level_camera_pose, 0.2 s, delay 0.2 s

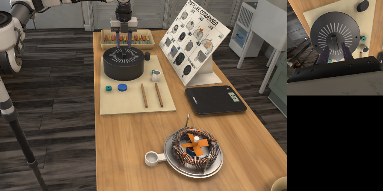R -65 491 962, 0 100 0, 99 0 12, 40. Base. Camera 632, 3 63 77, 100 -5 0
R484623490500600500599500512040 B500500500

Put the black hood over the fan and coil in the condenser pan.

R484631490
